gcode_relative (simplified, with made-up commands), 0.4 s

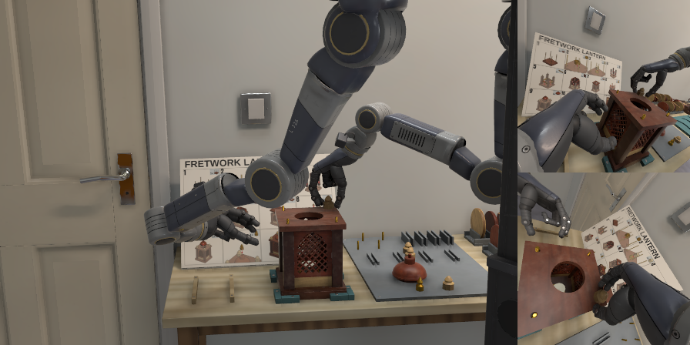R 485 -43 187, 0 -1 -100, 94 34 -1, 34, tips 15 22 124, 23 71 126, 7 71 126, -10 40 62, -21 39 57. L 501 165 144, -35 -80 -49, -84 51 -22, 51, tips 15 -14 125, 24 -80 126, 6 -80 126, -10 -40 66, -21 -39 59. Base. Camera -661 887 581, 82 -53 -21, -54 -84 -3

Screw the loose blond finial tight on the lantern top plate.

T1 G91 G1 X0.0 Y-0.1 Z0.0 A-0.5 B0.2 C44.0 S33.8
T1 M100 (ring) 0.0 0.0 2.5
T1 M100 (little) -0.4 0.2 1.3
T2 G91 G1 X0.0 Y0.0 Z0.0 A0.0 B0.0 C0.0 S51.4
